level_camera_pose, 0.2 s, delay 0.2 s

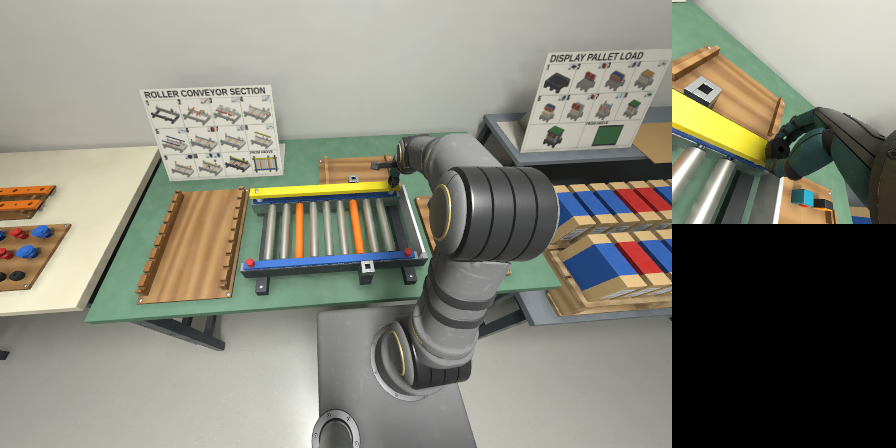R 173 526 522, -1 100 -1, 20 1 98, 26, tips 13 20 104, 20 59 105, 5 59 105. Base. Camera 1466, 0 82 57, 100 0 0
R543631380499600499520501598026t500500500i500500500m500500500 B500500500

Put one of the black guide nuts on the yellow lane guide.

R543632381499600499588501548012t504516496i499491498m500492498
